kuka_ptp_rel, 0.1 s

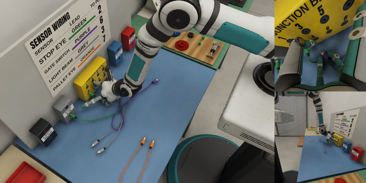R joints -19 65 100 28 -33 164, 694 155 35, 72 -2 -69, -69 -11 -72, 46, tips 0 -31 147, 112 -36 130, 18 25 147, -19 24 146, -113 -37 129. Torso joints 830. Base. Camera 207 618 958, 30 -49 -82, -86 -51 -1

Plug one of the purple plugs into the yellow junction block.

PTP_REL {A1 0.00, A2 0.04, A3 0.03, A4 0.43, A5 -0.27, A6 -0.02}
GRIP(47.0)
